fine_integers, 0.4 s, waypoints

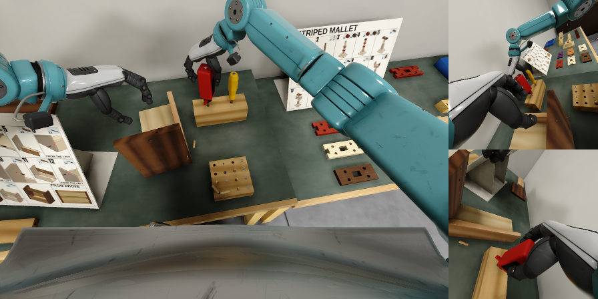R 576 58 988, 0 0 -100, 30 95 0, 57, tips 15 11 125, 21 83 126, 4 83 125. L 400 197 1065, 3 -28 -96, -76 61 -21, 47, tips 15 -16 124, 21 -78 126, 4 -78 125. Base. Head 0 62. Camera 112 0 1409, 47 0 -88, 0 -100 0
57597,5790,98808,4834,31028,-43,5725,1541,1055,12463,2100,8287,12568,443,8273,12533,39986,19662,106495,12801,-27345,4179,4693,1481,-1572,12448,2074,-7773,12556,433,-7756,12523,0,0,0,-11,10806

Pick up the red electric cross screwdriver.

57512,5778,98001,4840,31014,-51,5077,1541,1566,12462,2100,8087,12568,443,8073,12533,39985,19670,106493,12801,-27344,4179,4716,1486,-1562,12449,2068,-7842,12561,439,-7800,12519,17,-4,-1,-16,10799
